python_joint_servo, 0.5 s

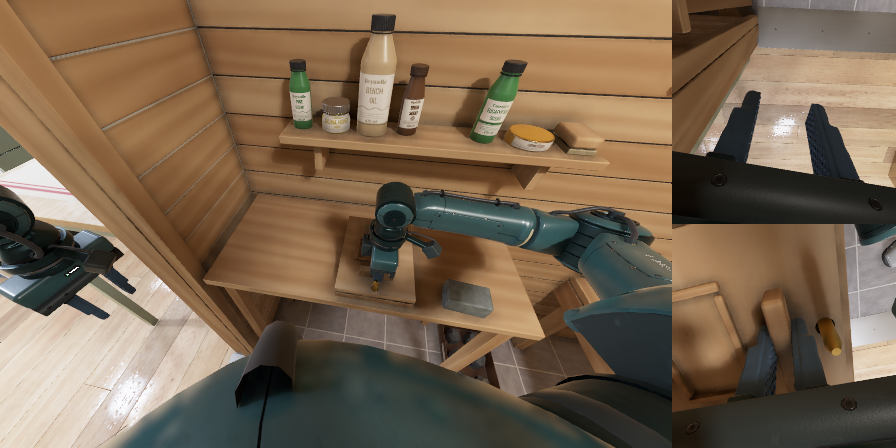R joints 57 47 -72 119 67 -94 0, 373 -173 51, 0 0 -100, -92 38 0, 14. L joints 105 75 -112 120 -90 82 -78, 374 327 130, 0 0 -100, -84 54 0, 39. Torso joints 306. Base. Head -12 46. Camera 108 -17 515, 68 -15 -72, -21 -98 0
right.servo_j([1.000, 0.824, -1.263, 2.082, 1.175, -1.642, 0.003])
right.gripper.move(0.014)
left.servo_j([1.838, 1.303, -1.954, 2.100, -1.573, 1.423, -1.360])
left.gripper.move(0.039)
torso.move(0.306)
base.move(0.000, 0.000, 0.000)
head.move(-0.210, 0.802)

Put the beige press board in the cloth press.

right.servo_j([0.989, 0.828, -1.270, 2.076, 1.156, -1.627, -0.004])
right.gripper.move(0.000)
left.servo_j([1.838, 1.301, -1.954, 2.100, -1.572, 1.423, -1.360])
